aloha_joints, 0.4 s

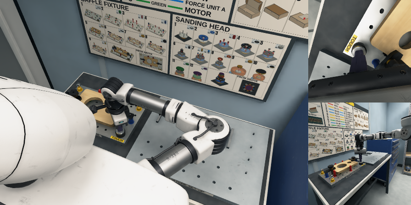R joints 38 89 -91 125 -92 89 -49, 601 163 64, 0 0 -100, 70 71 0, 0. Torso joints 556. Base. Camera 97 -208 887, 62 27 -74, 39 -92 0
[0.668, 1.547, -1.595, 2.180, -1.607, 1.562, -0.847, 0.00, 0.556, 0.000, 0.000, 0.000]

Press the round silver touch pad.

[0.668, 1.573, -1.549, 2.185, -1.559, 1.584, -0.842, 0.36, 0.556, 0.000, 0.000, 0.000]
